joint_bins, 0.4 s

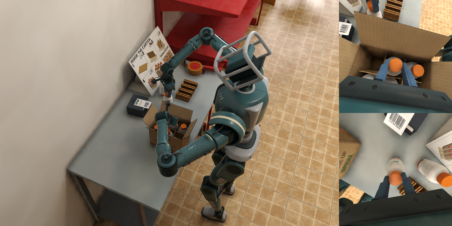R joints 105 24 -120 91 105 -67 10, 486 -109 1003, 0 0 -100, 77 -64 0, 32. L joints 86 58 -96 123 -78 52 -34, 369 100 1032, -2 -58 -82, -100 3 1, 33. Torso joints 483. Base. Camera -48 1089 2432, 25 -58 -78, -92 -39 -1

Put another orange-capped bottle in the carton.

128 128 128 128 128 128 128 26 124 127 126 126 124 124 127 55 128 128 128 128
